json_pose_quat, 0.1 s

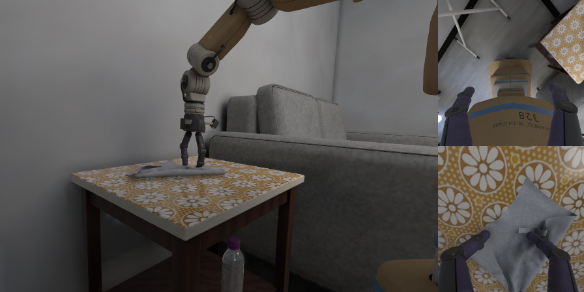R 400 -590 516, 2 4 -100, -49 87 3, 64, tips 0 -45 145, 0 35 147. L 284 -10 919, 0 0 -100, 0 -100 0, 126, tips 0 75 146, 0 -74 147. Camera 386 98 650, -9 -99 -11, -100 9 3
{"right": {"position": [0.400, -0.590, 0.516], "rotation": [0.015, -0.254, 0.967, 0.017], "gripper": 0.064, "thumb": [0.000, -0.045, 0.145], "index": [0.000, 0.035, 0.147]}, "left": {"position": [0.284, -0.010, 0.919], "rotation": [0.000, -1.000, 0.000, 0.002], "gripper": 0.126, "thumb": [0.000, 0.075, 0.146], "index": [0.000, -0.074, 0.147]}}

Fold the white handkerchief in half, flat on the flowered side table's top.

{"right": {"position": [0.398, -0.587, 0.515], "rotation": [0.014, -0.253, 0.967, 0.019], "gripper": 0.065, "thumb": [0.000, -0.048, 0.145], "index": [0.000, 0.032, 0.146]}}
